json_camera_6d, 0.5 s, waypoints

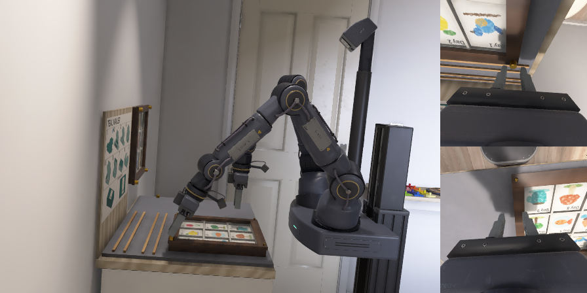R 62 211 1657, -11 99 12, 4 12 -99, 37. L -142 252 1360, -52 85 9, 3 12 -99, 28. Base. Camera 1332, 8 -99 -11
{"right": {"position": [0.062, 0.211, 1.657], "rotation": [0.994, 0.100, 0.051, 0.038, 0.123, -0.992], "gripper": 0.037}, "left": {"position": [-0.142, 0.252, 1.360], "rotation": [0.856, 0.509, 0.091, 0.033, 0.122, -0.992], "gripper": 0.028}, "base": [0.000, 0.000, 0.000]}

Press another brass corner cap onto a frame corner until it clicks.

{"right": {"position": [0.048, 0.196, 1.801], "rotation": [0.995, 0.092, 0.049, 0.038, 0.117, -0.992], "gripper": 0.030}, "left": {"position": [-0.140, 0.226, 1.358], "rotation": [0.857, 0.508, 0.090, 0.032, 0.121, -0.992], "gripper": 0.028}, "base": [0.000, 0.000, 0.000]}
